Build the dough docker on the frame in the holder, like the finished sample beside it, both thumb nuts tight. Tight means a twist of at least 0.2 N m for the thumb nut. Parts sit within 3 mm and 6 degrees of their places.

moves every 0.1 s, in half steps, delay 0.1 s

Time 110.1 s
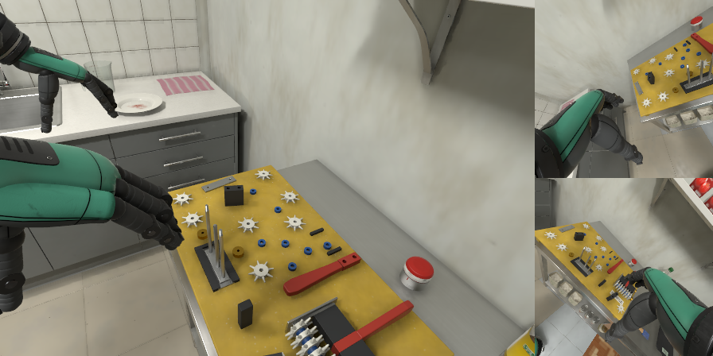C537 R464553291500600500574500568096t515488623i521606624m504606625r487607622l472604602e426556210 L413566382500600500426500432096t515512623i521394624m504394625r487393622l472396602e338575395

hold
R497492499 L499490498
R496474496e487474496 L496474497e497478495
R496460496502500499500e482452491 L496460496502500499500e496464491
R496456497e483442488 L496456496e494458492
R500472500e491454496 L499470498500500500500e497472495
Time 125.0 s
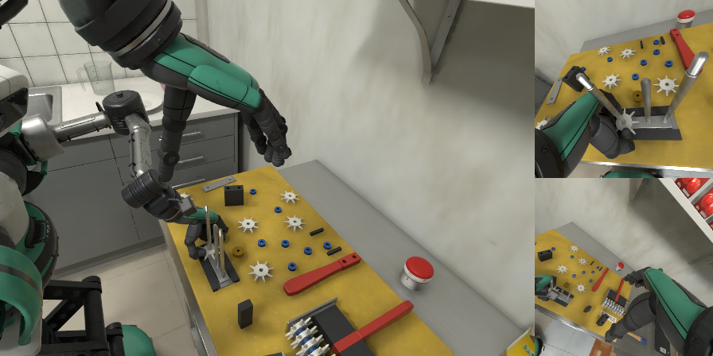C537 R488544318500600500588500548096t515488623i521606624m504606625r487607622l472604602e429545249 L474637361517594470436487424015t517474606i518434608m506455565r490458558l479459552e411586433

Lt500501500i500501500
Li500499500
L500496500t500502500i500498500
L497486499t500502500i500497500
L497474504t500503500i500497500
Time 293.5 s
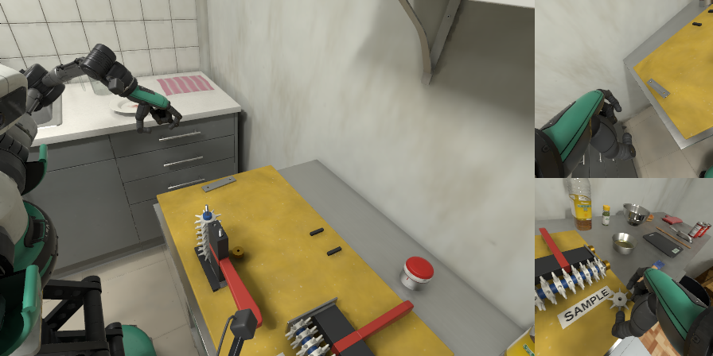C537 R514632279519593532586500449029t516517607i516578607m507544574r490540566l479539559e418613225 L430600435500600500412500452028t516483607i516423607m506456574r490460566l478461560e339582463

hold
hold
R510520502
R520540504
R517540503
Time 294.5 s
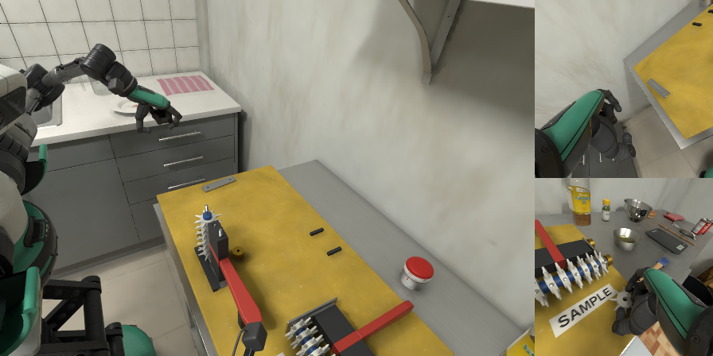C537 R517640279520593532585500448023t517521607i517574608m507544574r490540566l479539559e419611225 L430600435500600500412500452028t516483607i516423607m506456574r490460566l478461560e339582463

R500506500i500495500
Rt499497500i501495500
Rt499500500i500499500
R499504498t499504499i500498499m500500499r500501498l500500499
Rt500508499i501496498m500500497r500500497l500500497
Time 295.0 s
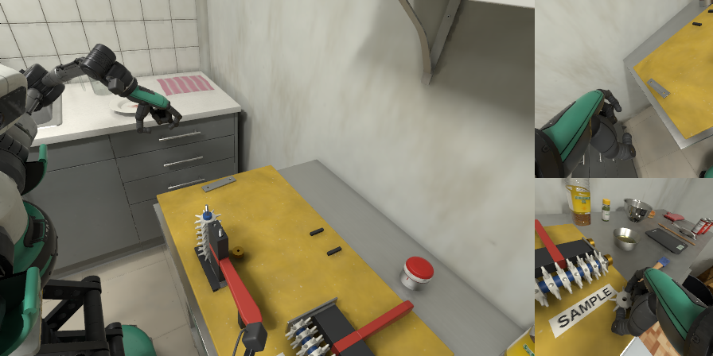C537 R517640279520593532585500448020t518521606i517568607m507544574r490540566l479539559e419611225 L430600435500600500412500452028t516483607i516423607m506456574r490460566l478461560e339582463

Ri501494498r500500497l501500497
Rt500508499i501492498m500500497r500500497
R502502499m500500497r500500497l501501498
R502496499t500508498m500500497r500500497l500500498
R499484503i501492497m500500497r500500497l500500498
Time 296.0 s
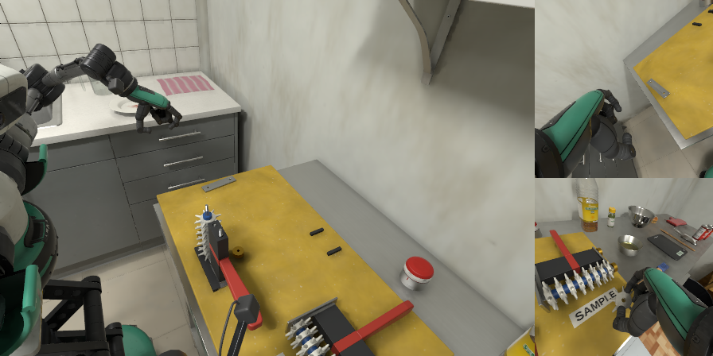C537 R514628285517593533589500454015t517526607i518566607m507544565r490540558l479540553e422610226 L430600435500600500412500452028t516483607i516423607m506456574r490460566l478461560e339582463

R463424595498446505500t500503498i500495498r499502500
R456428600496440506500t500504498m500500499r499501499
R453434602496434504500t500505498i501494498r500501499l500501499
R450440606496430504500i501493498r500501499
R448446609496430504500t500506497i501492497m500500499r500501499
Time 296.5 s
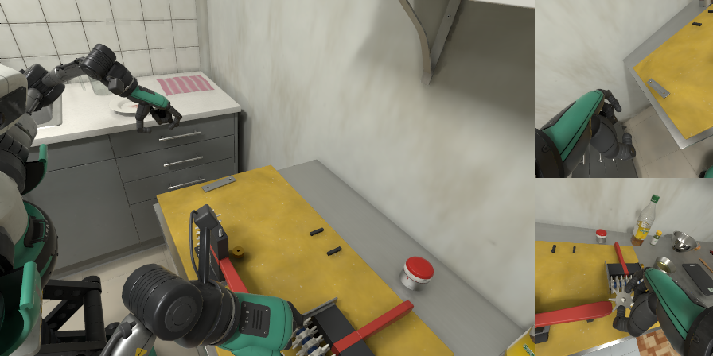C537 R502609310497594533600503500015t518526607i517567608m507545564r490542557l478541552e436600229 L430600435500600500412500452028t516483607i516423607m506456574r490460566l478461560e339582463

R447454612496430504500t500507497
R446462615496430504500
R446474615495434503500e557434554
R446482615496440502500e553430565
R447490607498450501500e545442562
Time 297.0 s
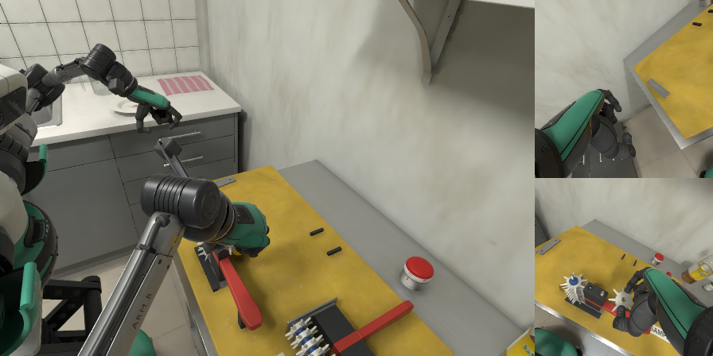C537 R487599338477596518581509558015t518526607i517566608m507545563r490543556l478542551e452584241 L430600435500600500412500452028t516483607i516423607m506456574r490460566l478461560e339582463

R448498598498460501500e540454561
R459504574500474500500
R472506550500484500500
R482506527502490499500
R489504514t499504498i501494498
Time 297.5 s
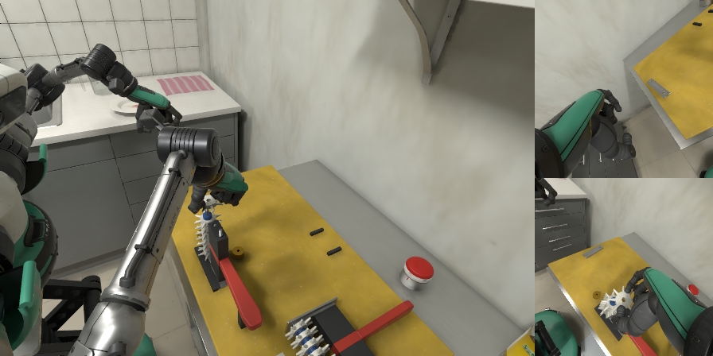C537 R476598360473596507558511581015t518526607i517566608m507545563r490543556l478542551e462572255 L430600435500600500412500452028t516483607i516423607m506456574r490460566l478461560e339582463

Rt499502499i501496499
Ri501496498m500500501l501499501
Rm500500502r500499501
hold
R500500500499500503500
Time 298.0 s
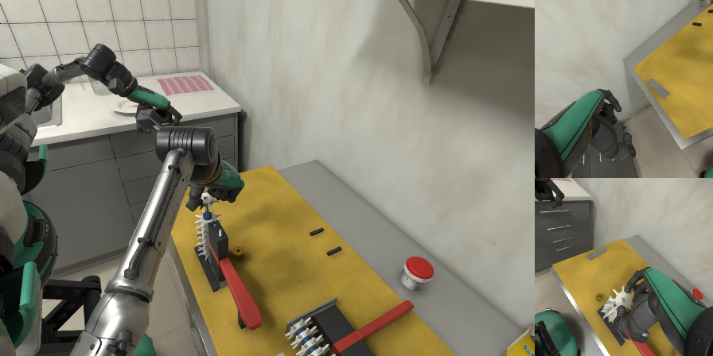C537 R474599362473596507557510582015t517526607i518566608m507545564r490543557l479541552e462572256 L430600435500600500412500452028t516483607i516423607m506456574r490460566l478461560e339582463

R500502500494500505500
R501504502489500510500
R501504502
R500504500
R499506498
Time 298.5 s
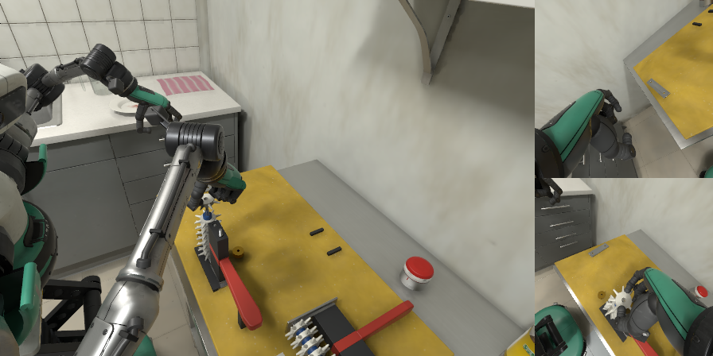C537 R474599362468595503556517581015t517526607i518566608m507545565r490542557l479541552e463571259 L430600435500600500412500452028t516483607i516423607m506456574r490460566l478461560e339582463

R499508498
R500512500
R501512502
R500512500
R500510500
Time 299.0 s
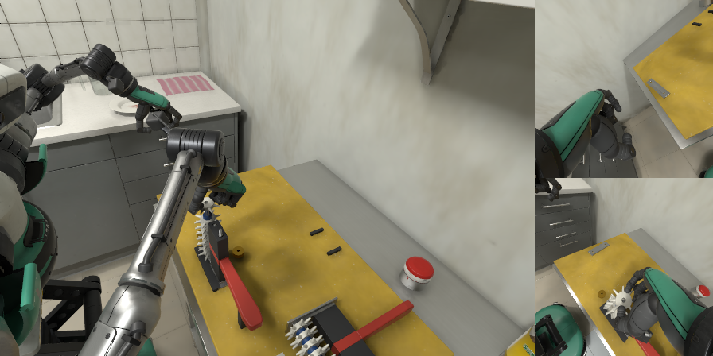C537 R474602362468595503556517581015t517526607i518566608m507545565r490542557l479541552e464572258 L430600435500600500412500452028t516483607i516423607m506456574r490460566l478461560e339582463

R502510499
R502510499
R499512498
R499512498
R499514498t500503499i500495499
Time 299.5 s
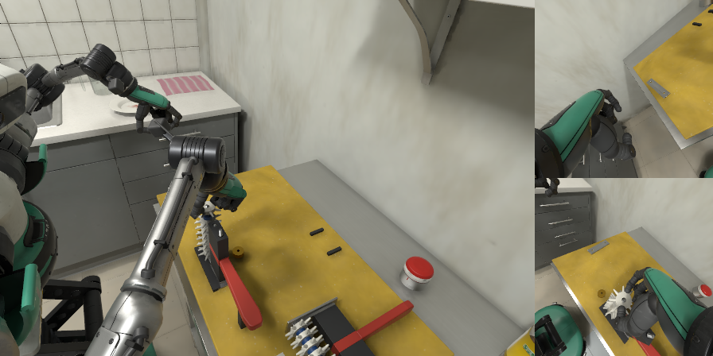C537 R474605362468595503556516581015t517526607i518567607m507545565r490542557l479541552e464573258 L430600435500600500412500452028t516483607i516423607m506456574r490460566l478461560e339582463

R500500500500500500500t500504498i500494498m500500499
Rr500501499l500501499
Ri501494498
Rt500505498m500500499
hold
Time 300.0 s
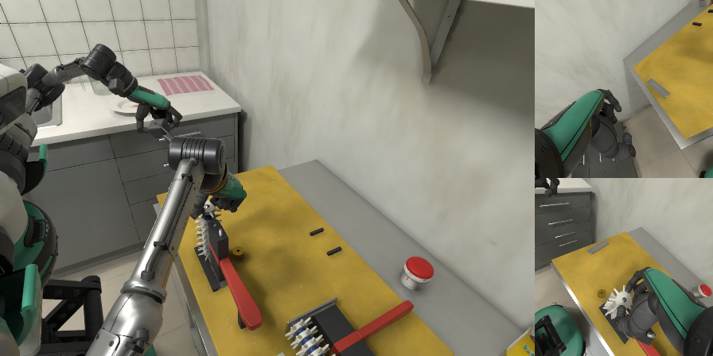C537 R475605362468595503556516581014t518526606i517566607m507545564r490543557l478542551e464574258 L430601435500600500412500452028t516483607i516423607m506456574r490460566l478461560e339582463

hold
R500500500498500501500t500503498i501496499r500500499
R498500501487500502500
R497500499476500501500t500502499i500497500m500500501r500500501l500499501
R497502499479500499500
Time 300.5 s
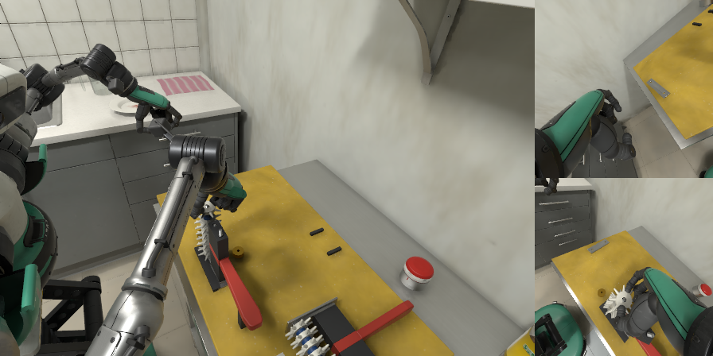C537 R474605361468595500556519581014t518526607i518566607m507545563r490543556l478542551e464573259 L430600435500600500412500452028t516483607i516423607m506456574r490460566l478461560e339582463

R497500499m500500502
R499500498497500499500
R501500497
R502500499
R502500504
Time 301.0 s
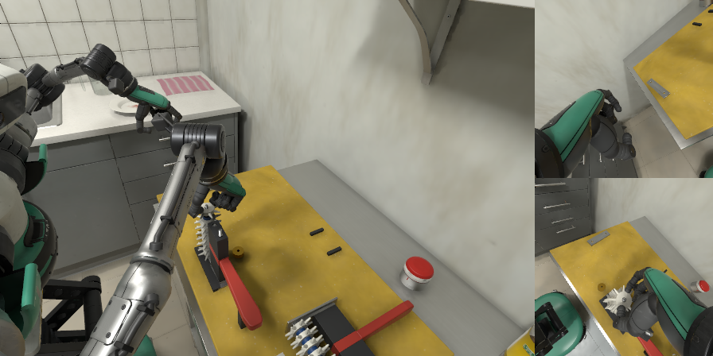C537 R474605361468594491556527578014t518526607i517566608m507545565r490543557l478541552e465570263 L430600435500600500412500452028t516483607i516423607m506456574r490460566l478461560e339582463

hold
R498500501
R497500499
R497500499
hold
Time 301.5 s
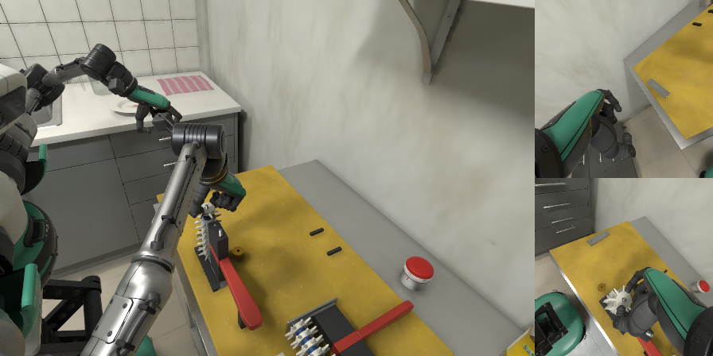C537 R474605361468594491556527578014t518526607i517566608m507545565r490543557l478541552e465570263 L430600435500600500412500452028t516483607i516423607m506456574r490460566l478461560e339582463

R500502500
R500506500
R499510498
R499510498
hold
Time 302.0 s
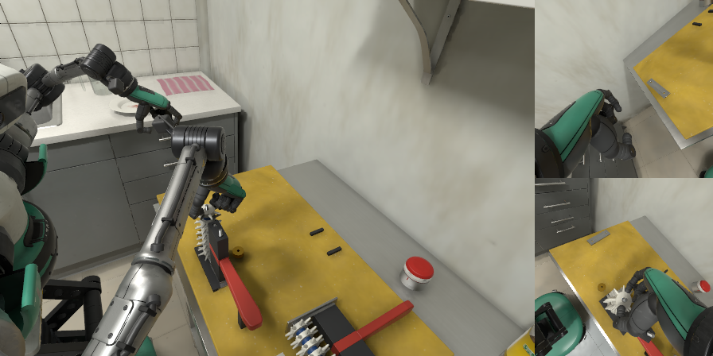C537 R474606361468594491556526578014t518526607i517566608m507545565r490543557l478541552e465571263 L430600435500600500412500452028t516483607i516423607m506456574r490460566l478461560e339582463

hold
hold
R500502500500506500500
R500502500500512500500
R500502500500510500500
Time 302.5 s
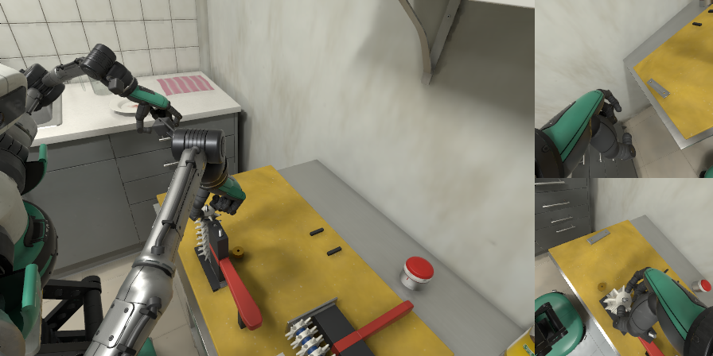C537 R474607361468594491557527578014t518526607i517566608m507545565r490543557l478541552e465571263 L430600435500600500412500452028t516483607i516423607m506456574r490460566l478461560e339582463

hold
hold
Rt499501499
Rt500501500i500499500
Rt500499500i500501500
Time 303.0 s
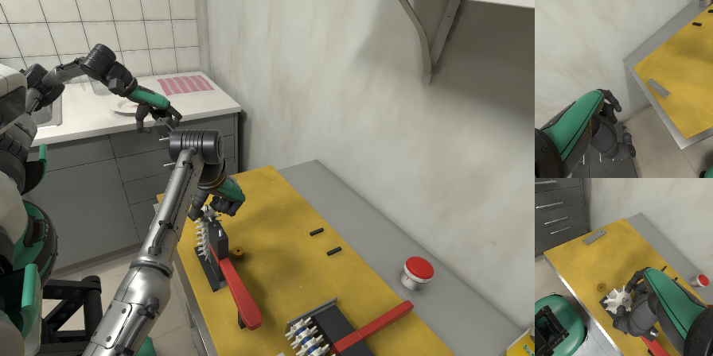C537 R474608361468594493561527575015t518526607i517566608m507545565r490543557l478541552e465571262 L430600435500600500412500452028t516483607i516423607m506456574r490460566l478461560e339582463

R499498498500502500500t500499500i500502500
R501488497t500498500i500503500
R501476502500498500500t500497500i500503500
R499470525502494499500t499494500i499506500m500500501r500499501l500500501
R496474554501488497500t498493500i498508500m500499505r500498504e510468551
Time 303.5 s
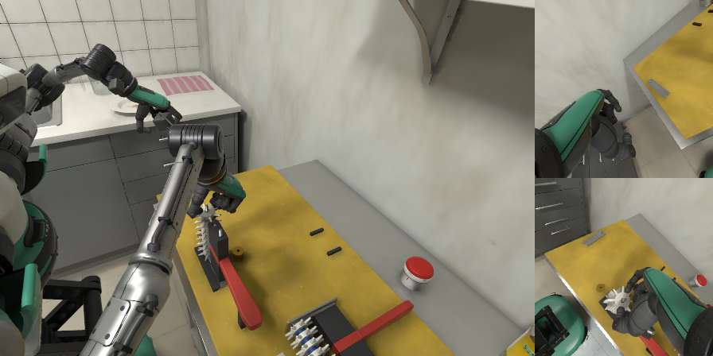C537 R474605361468594493560527575019t518523607i517570608m507545565r490543557l478541552e465570263 L430600435500600500412500452028t516483607i516423607m506456574r490460566l478461560e339582463

R492494582501472493500i499506500m500500506r500500504l501497503
R489516602504454489500t500501500i500499500m499500506r500500504l501498505
R489538611509438487500i500497500m499500504r500501503
R492550614512428485500r500500502e527524598
R490556610515424486500t500501499r500500502l500500502e523534598
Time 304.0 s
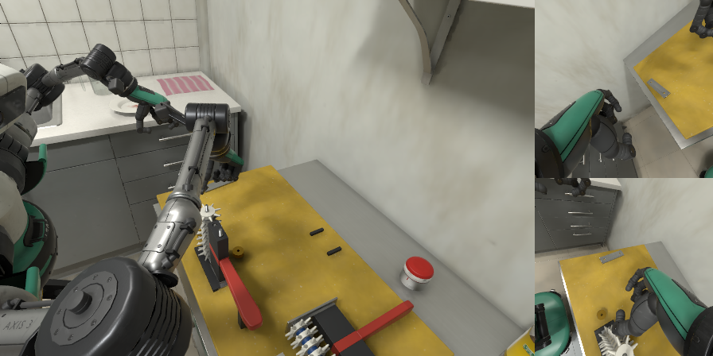C537 R473607385480597486530520593024t516520607i516573608m506544573r490542563l479539557e471567282 L430601435500600500412500452028t516483607i516423607m506456574r490460566l478461560e339582463

R490558608518422487500e518548598
R489560606519422488500m500500501r500499501e511560602
R492566605520424490500l500500501e502566606
R494560599519434493500r500499501
R496558585516446496500
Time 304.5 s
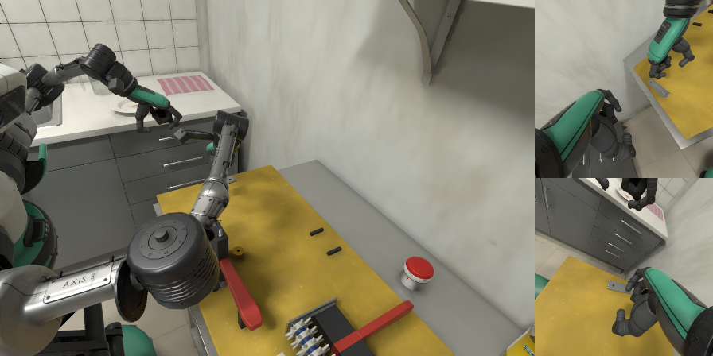C537 R471623414498600493463506593024t516520606i516573608m506544574r490541565l479539559e474579310 L430600435500600500412500452028t516483607i516423607m506456574r490460566l478461560e339582463

R496546563513462498500
R496536540508476498500
R496520522504488500500
R497512513
R500504504502498499500
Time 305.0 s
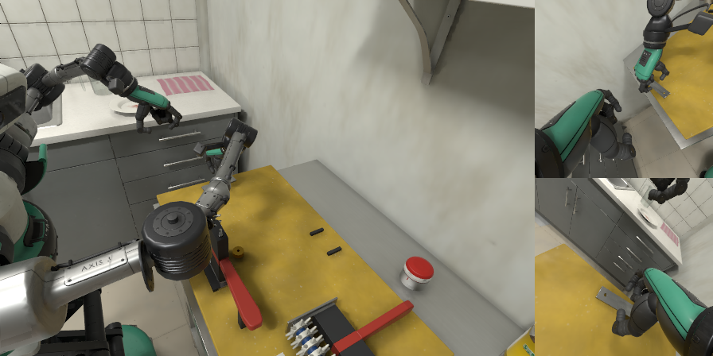C537 R470632427500600499441500581024t516520606i516573608m506544574r490541566l478539560e470590328 L430600435500600500412500452028t516483607i516423607m506456574r490460566l478461560e339582463

hold
hold
hold
Re499480498
R498500501e496460500
Re493456499
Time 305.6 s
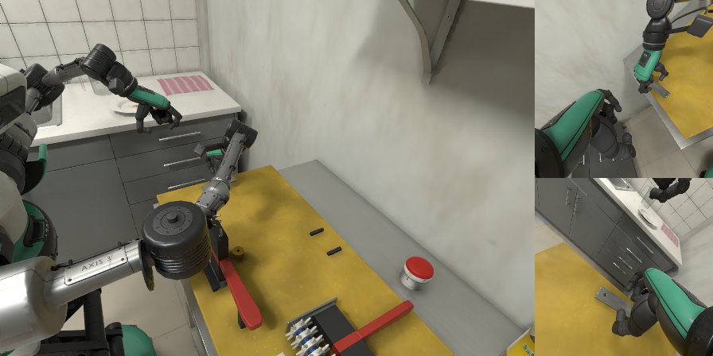C537 R470633427500600500440500580024t516520606i516573608m506544574r490541566l478539560e469589328 L430601435500600500412500452028t516483607i516423607m506456574r490460566l478461560e339582463

Re492462502
Re490462503
Re488462504
R502498499
hold
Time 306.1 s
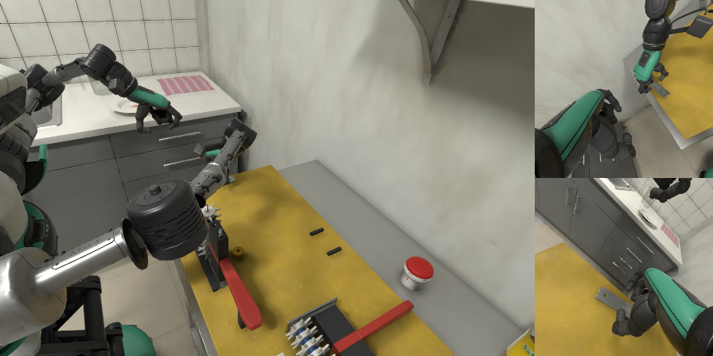C537 R470633427500600500440500580024t516520606i516573608m506544574r490541566l478539560e467578329 L430601435500600500412500452028t516483607i516423607m506456574r490460566l478461560e339582463

hold
hold
R499518498
R501536497e509528496
R502536499e509534496
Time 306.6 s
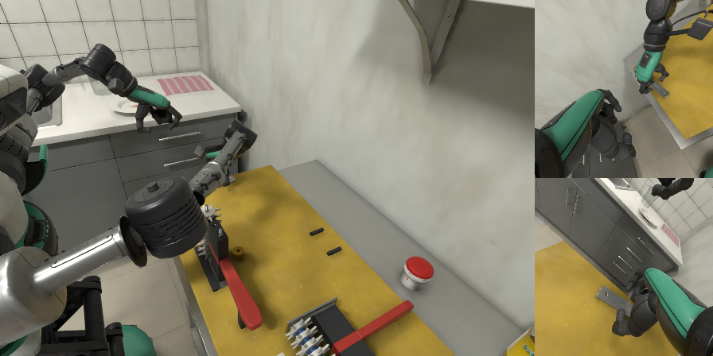C537 R470635427500600500440500580024t516520606i516573608m506544574r490541566l478539560e467578329 L430600435500600500412500452028t516483607i516423607m506456574r490460566l478461560e339582463

R502522499t500503500i500497500e505522497
R499512498t501505500i501495500e504516496
R499508498i501495500e504514500
Ri501495500e504512498
R500504500t500502500i500495500
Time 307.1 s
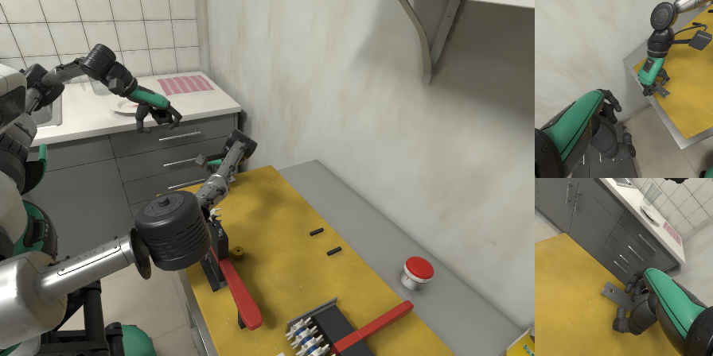C537 R470640427500600500440500580017t517525606i517568607m506544574r490541566l478539560e469584329 L430600435500600500412500452028t516483607i516423607m506456574r490460566l478461560e339582463

Rt500502500i500495500
Rt500503500i499501500
Rt500502499i500497499m500500499l500500499
Rt500503498i501495498m500500497r500500497l501501498
Rt500501499i501496499l501500497
Rt500503499i501495499m500500497r500500497l501501498
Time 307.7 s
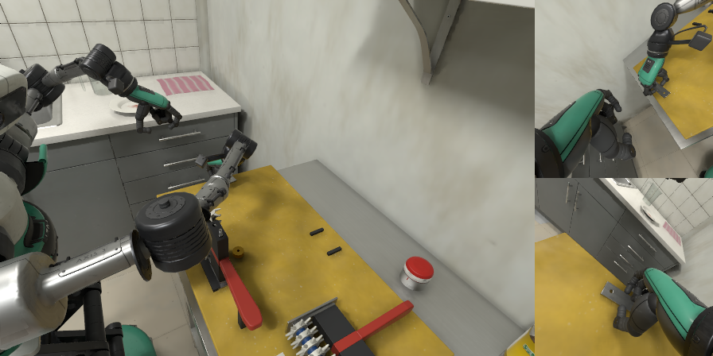C537 R470640427500600500440500580013t517527606i518566607m506544572r490541564l479539558e469585328 L430600435500600500412500452028t516483607i516423607m506456574r490460566l478461560e339582463

Ri501494499m500500497r499500498l500501498
R500502500t500504499m500500497r499501498
R500496500t500505498i501493498r500501498l500500498
R501484497i501492497m500500498r500501498l500500498
R501456493500506500500t500507497i501491496
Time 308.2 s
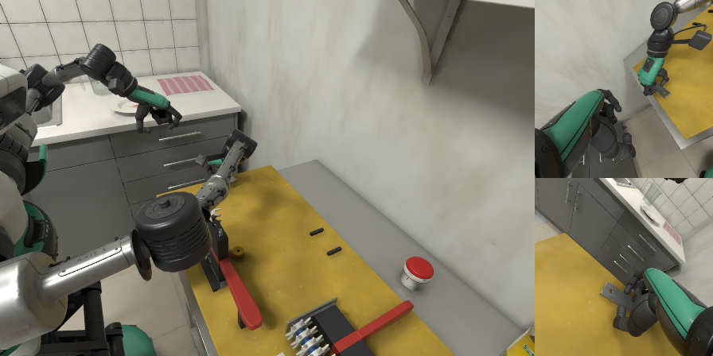C537 R470640427500600500440500580013t518527607i518565608m506544568r490541561l479540555e469585329 L430600435500600500412500452028t516483607i516423607m506456574r490460566l478461560e339582463

R502428481500514500500t500508497i501490496m500500498r500500498l500501499
R503410462500530500500
R506404441500548500500t500510496i502489496m501501498r500501498l500501498e508416409
R512410418500564500500e497400383
R516418402500574500500t500511495i502488494m500500498r500501498
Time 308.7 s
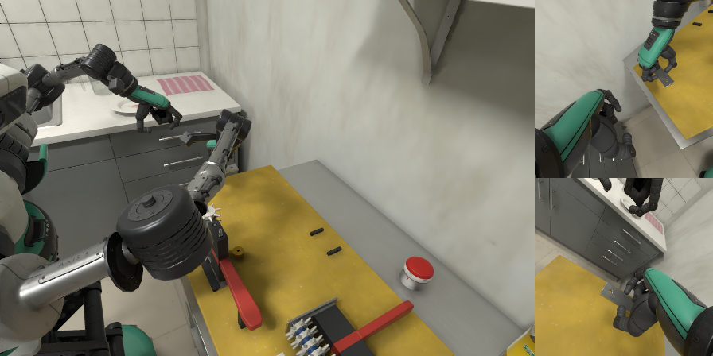C537 R472620417501600500464500593013t517527607i517565608m506545565r490542558l478541553e471572316 L431600435500600500412500452028t516483607i516423607m506456574r490460566l478461560e339582463

R518434397500580500500
R517444400500582500500
R516454398499582503500e451442402
R516458394498582501500e467478407
R521464386498582501500e484510410
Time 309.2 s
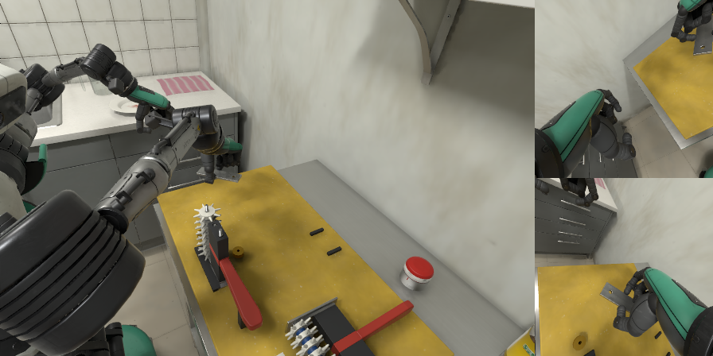C537 R476605390500600501535499593013t517527607i517565609m506544564r490543557l478541552e461550285 L430601435500600500412500452028t516483607i516423607m506456574r490460566l478461560e339582463

R524468383497580499500m500501499l500500499e495532415
R522476384497570499500e501546426
R520482394496558500500e502548436
R515488419496542502500e497534454
R510494444496526500500
